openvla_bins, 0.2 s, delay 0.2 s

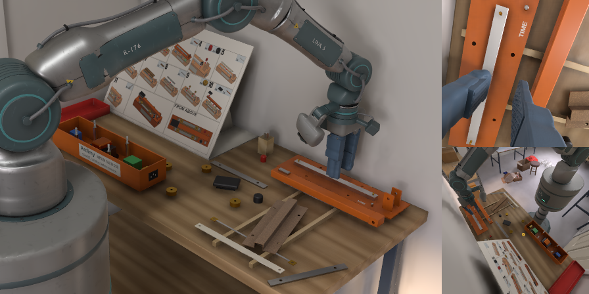R 259 55 1673, -4 88 47, -69 31 -66, 31. Base. Camera 895, 4 -88 -47

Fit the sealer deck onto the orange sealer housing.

128 128 128 128 128 128 87 128 128 128
